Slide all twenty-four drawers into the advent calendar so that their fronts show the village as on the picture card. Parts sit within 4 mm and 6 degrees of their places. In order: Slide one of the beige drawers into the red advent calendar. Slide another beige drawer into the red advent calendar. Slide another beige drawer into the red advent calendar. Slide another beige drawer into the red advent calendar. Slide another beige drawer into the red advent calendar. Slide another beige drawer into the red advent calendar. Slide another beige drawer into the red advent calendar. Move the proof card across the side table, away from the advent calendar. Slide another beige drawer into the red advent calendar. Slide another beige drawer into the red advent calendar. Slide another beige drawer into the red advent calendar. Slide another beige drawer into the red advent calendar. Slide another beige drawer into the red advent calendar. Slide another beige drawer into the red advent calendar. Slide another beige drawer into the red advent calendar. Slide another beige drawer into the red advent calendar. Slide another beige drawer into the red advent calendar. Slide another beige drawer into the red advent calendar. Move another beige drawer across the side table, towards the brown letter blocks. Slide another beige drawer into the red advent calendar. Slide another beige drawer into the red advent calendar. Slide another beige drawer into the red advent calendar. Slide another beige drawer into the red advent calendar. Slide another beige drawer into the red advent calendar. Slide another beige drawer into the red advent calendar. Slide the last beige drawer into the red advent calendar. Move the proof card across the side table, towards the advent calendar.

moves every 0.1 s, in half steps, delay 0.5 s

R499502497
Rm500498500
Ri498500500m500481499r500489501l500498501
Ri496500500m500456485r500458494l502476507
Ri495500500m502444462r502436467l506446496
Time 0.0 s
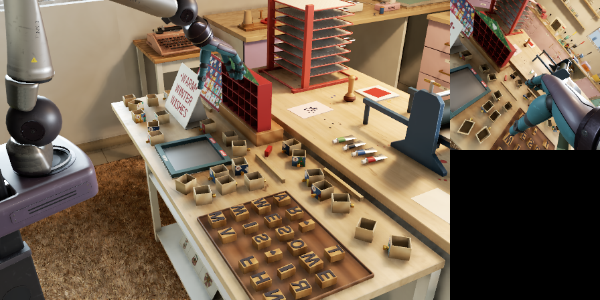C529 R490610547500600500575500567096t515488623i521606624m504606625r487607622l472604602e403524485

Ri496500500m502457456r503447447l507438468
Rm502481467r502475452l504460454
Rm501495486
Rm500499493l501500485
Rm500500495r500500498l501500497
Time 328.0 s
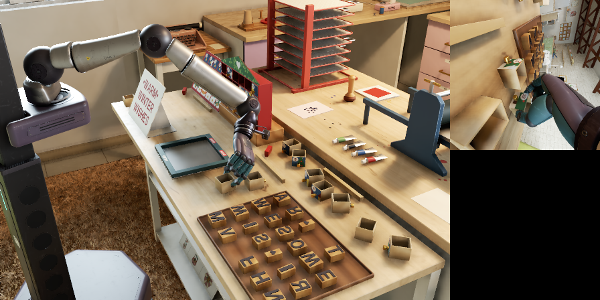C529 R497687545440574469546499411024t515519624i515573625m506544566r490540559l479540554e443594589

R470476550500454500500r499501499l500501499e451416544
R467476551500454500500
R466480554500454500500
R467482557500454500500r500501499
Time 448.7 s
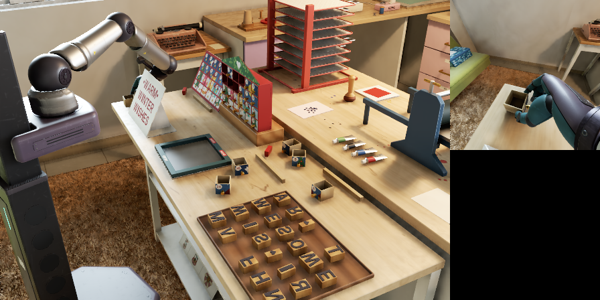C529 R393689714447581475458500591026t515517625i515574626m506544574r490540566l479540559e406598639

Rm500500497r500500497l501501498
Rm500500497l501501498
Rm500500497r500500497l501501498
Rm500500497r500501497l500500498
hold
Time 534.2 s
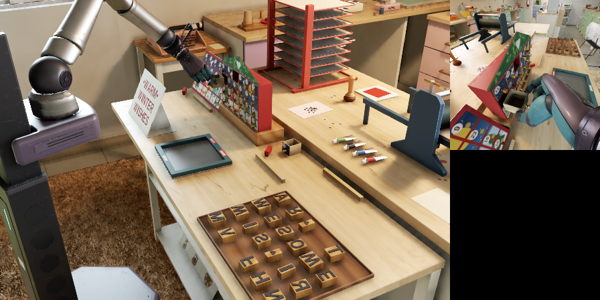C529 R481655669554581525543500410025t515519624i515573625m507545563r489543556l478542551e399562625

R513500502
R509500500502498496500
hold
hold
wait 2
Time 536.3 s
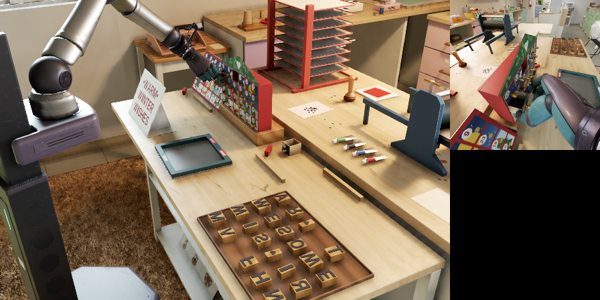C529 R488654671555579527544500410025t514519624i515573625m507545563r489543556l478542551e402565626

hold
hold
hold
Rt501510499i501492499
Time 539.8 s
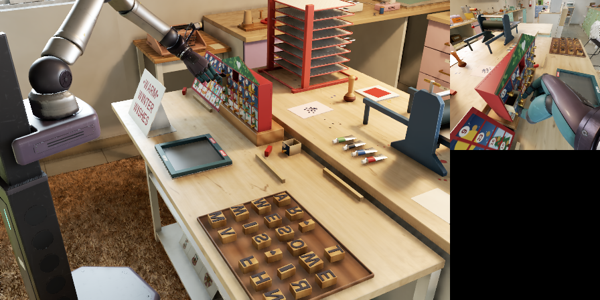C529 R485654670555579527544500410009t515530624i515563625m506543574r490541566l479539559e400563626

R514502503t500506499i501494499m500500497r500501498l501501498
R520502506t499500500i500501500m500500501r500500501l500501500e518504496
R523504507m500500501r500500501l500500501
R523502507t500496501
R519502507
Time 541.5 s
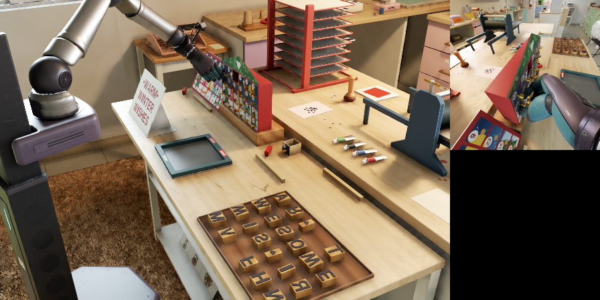C529 R489654672554579527545500411009t515530624i515564626m506543574r490540566l479539560e403566626

R475492456496462516500t500496500
R481492454495460518500t500495500i500505500
R482490452493458519500t500495500i500504500
R486492452491456518500i500504500
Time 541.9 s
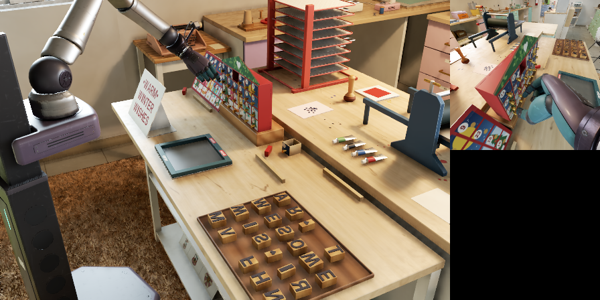C529 R483653668548582531553501415017t515524624i515569626m506543574r490540566l479539560e399557621

R490492453491456518500t500496500i500503500
R494496454491456518500e523458420
R497498453489456517500t500497500i500502500
R499498453487456516500i500502500
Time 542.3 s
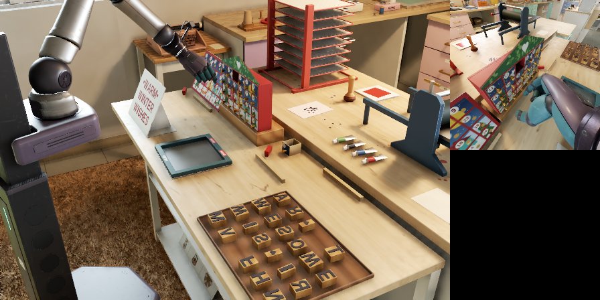C529 R478651661532587538571505429026t515519624i515575626m506543574r490540566l479539560e399548612

R504498453486456513500i500502500
R507498452485458512500
R509500451486456511500t501499500i500502500
R510502449484456510500
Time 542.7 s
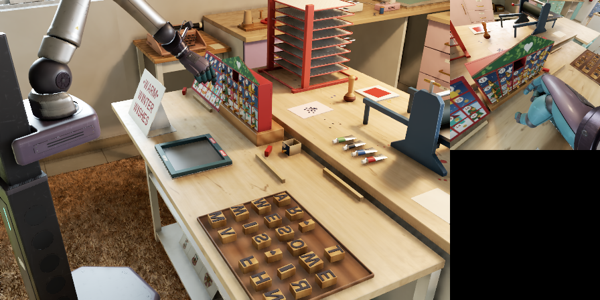C529 R476651654513591539586510449031t515515624i515578626m506543574r490540566l479539560e402542600

R513502448484456510500t500498500
R516502447483456507500
R517502448482456504500i500501500
R519502449482456504500
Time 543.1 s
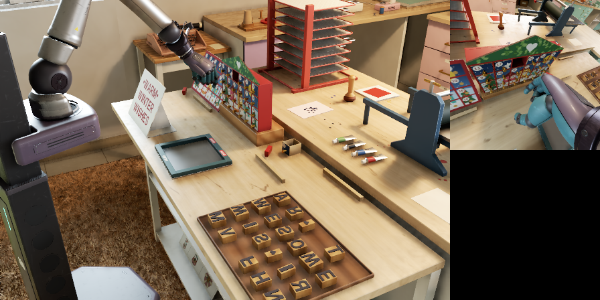C529 R476650646496595532595513471033t515514624i515580626m506543574r490540566l479539560e407539590

R518502451481456502500t500499500
R518504451481456502500
R519506454482456500500i500501500e525504441
R520508452481456497500
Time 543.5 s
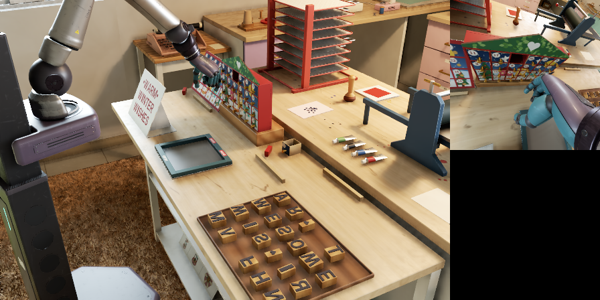C529 R478650637485597520599516495035t515512624i515581626m506543574r490540566l479539560e413538580

R523508451481456497500
R524508449482456495500
R525508450483458494500
R525510450484458492500
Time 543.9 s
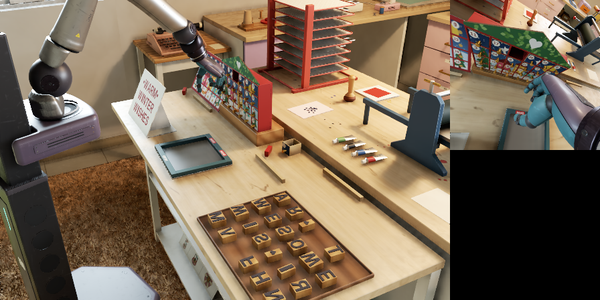C529 R481651628481598504597518518036t515511624i515582626m506543574r490540566l479539560e418539571

R524510452484458492500
R525510450485456490500
R527510451485456490500t500499500
R527510451486456488500
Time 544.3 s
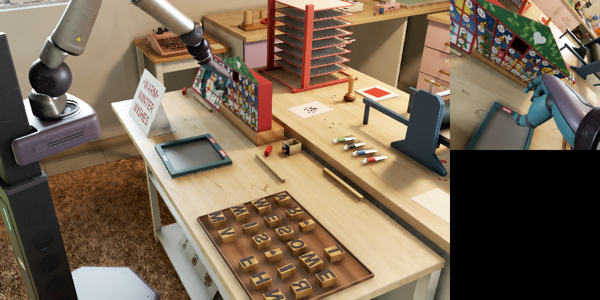C529 R486652619484598489590519540037t515511624i515582626m506543574r490540566l479539560e422541563

R527510451487458486500e508510445
R527512451488456485500
R524514452488456485500
R526514453490456484500
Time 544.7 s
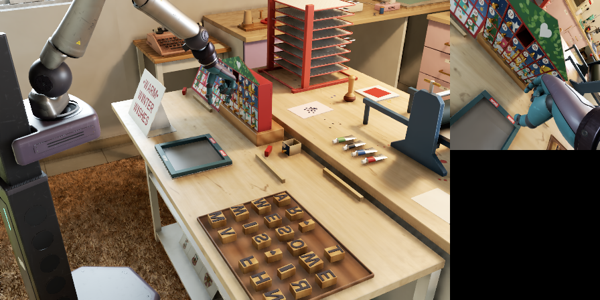C529 R490653611493597477578520560037t515511624i515582626m506543574r490540566l479539560e425543556

R527512455490458484500
R528510454493458483500
R530512455493458483500
R531512453496456482500
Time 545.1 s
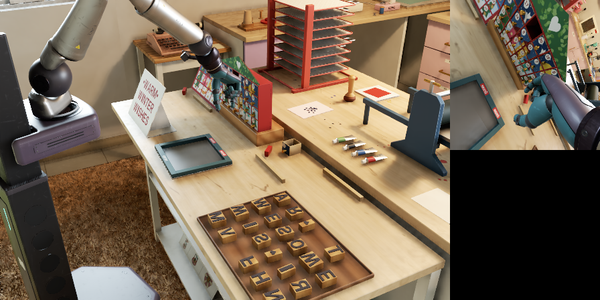C529 R496654602508595469561519576037t515511624i515582626m506543574r490540566l479539560e427546548

R533514456496456482500
R535516457498456481500
R538518461498456481500
R539518464501456480500
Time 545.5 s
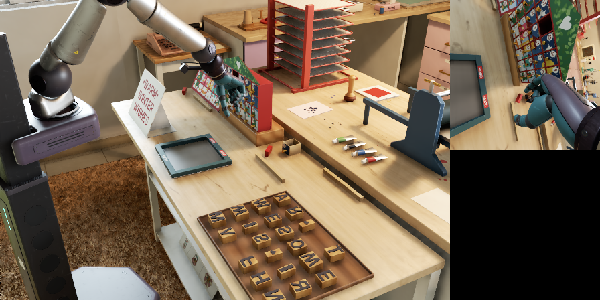C529 R501656594525592469542519589037t515511624i515582626m506543574r490540566l479539560e429550538

R540520469503456481500
R543520473506458480500
R546522476507458481500
R549524482509458482500
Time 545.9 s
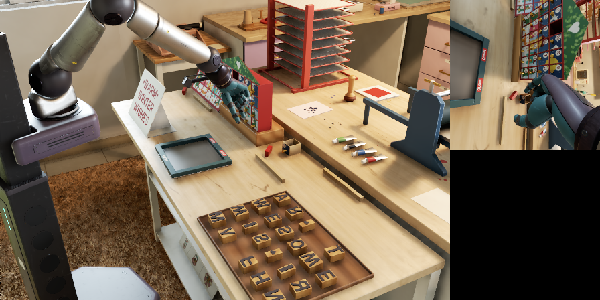C529 R508658588541588476520517596037t515511624i515582626m506543574r490540566l479539560e431560522

R555534490512456481500
R562534502513458484500
R561552513513460488500e529648506
R563536525515464488500
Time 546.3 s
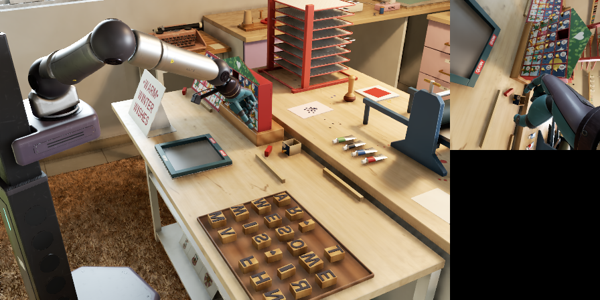C529 R516660583554583490497514599037t515511624i515582626m506543574r490540566l479539560e433580505

R560540533513468491500
R556538540514472494500
R552538542512478495500
R545540539511482496500
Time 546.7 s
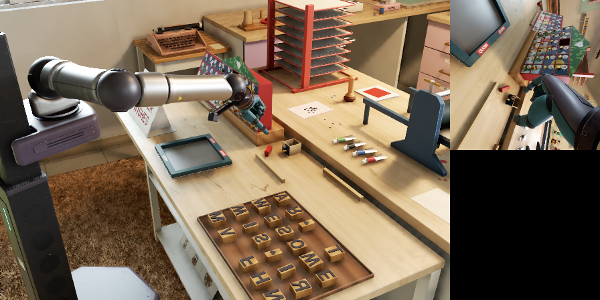C529 R526665583562578510474509596037t515511624i515582626m506543574r490540566l479539560e436606500

R541538534508488497500
R534538526
R529536522503496499500
R524530514
